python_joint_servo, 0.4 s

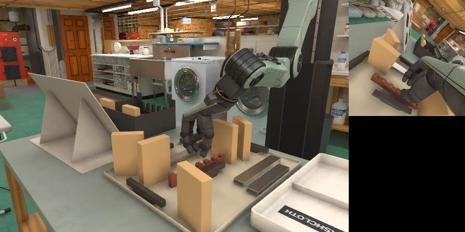R joints 8 38 61 -38 -106 97, 665 -212 81, 0 -1 -100, -40 -92 1, 20, tips 20 37 149, 31 76 150, 8 76 150, -14 48 79. Torso joints 738. Base. Camera 1277 37 370, -85 -45 -28, -46 89 -2
arm.servo_j([0.145, 0.664, 1.058, -0.656, -1.851, 1.691])
arm.gripper.move(0.020)
arm.move_thumb(0.020, 0.037, 0.149)
arm.move_index(0.031, 0.076, 0.150)
arm.move_middle(0.008, 0.076, 0.150)
arm.move_ring(-0.014, 0.048, 0.079)
torso.move(0.738)
base.move(0.000, 0.000, 0.000)

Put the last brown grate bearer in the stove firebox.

arm.servo_j([0.138, 0.685, 0.996, -0.634, -1.834, 1.737])
arm.move_thumb(0.019, 0.036, 0.149)
arm.move_middle(0.009, 0.076, 0.150)
